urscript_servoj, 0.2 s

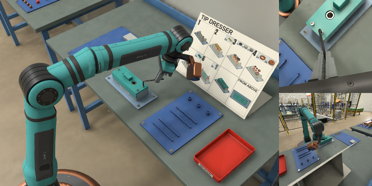R joints 27 12 89 11 101 27, 643 -254 100, -25 33 -91, 82 58 -1, 4. Camera -178 -740 1018, 56 40 -72, 52 -85 -7
servoj([0.4781, 0.2048, 1.5478, 0.1888, 1.7698, 0.4781])
rq_move(246)

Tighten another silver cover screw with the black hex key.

servoj([0.5202, 0.1762, 1.5879, 0.2327, 1.7385, 0.6363])
rq_move(255)
